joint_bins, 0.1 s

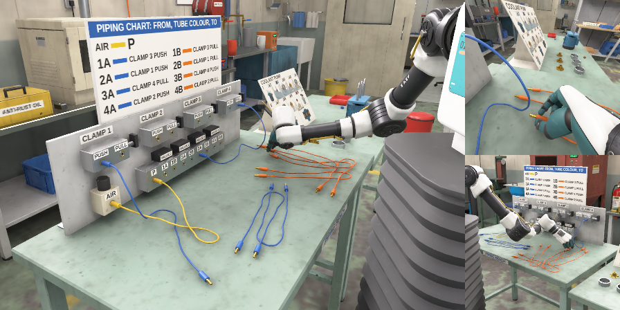R joints -3 40 81 -6 -83 141, 340 -640 29, 39 -31 -87, -63 -78 0, 1, tips 15 36 124, 16 58 125, 7 44 66, -10 42 58, -21 41 53. Torso joints 389. Base. Camera 486 638 528, 0 -92 -38, -100 0 1

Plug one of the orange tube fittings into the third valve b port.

126 128 132 128 122 131 1 128 128 128 128 128 128 128 128 128 128 128 128 128 128 128 128 128 128 128
